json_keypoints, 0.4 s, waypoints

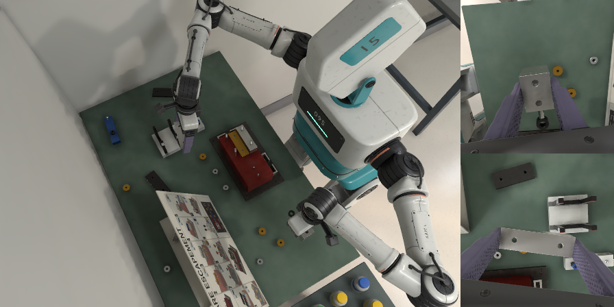R 488 -248 994, 19 -5 -98, -23 -97 1, 104. L 315 215 979, 0 -1 -100, 100 6 0, 40. Base. Camera 633 356 2118, -20 -37 -91, -87 50 -1
{"right": {"points": [465.4, -242.1, 1111.3, 502.3, -187.6, 993.3, 474.1, -308.7, 994.0]}, "left": {"points": [314.9, 215.5, 1099.0, 344.9, 216.5, 979.1, 285.2, 213.0, 979.0]}, "base": [0.0, 0.0, 0.000]}

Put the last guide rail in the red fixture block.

{"right": {"points": [333.6, -170.7, 1112.6, 357.3, -114.7, 994.4, 353.8, -229.0, 994.8]}, "left": {"points": [314.6, 215.5, 1099.4, 324.9, 215.4, 979.4, 304.9, 214.2, 979.4]}, "base": [0.2, 0.0, 0.000]}
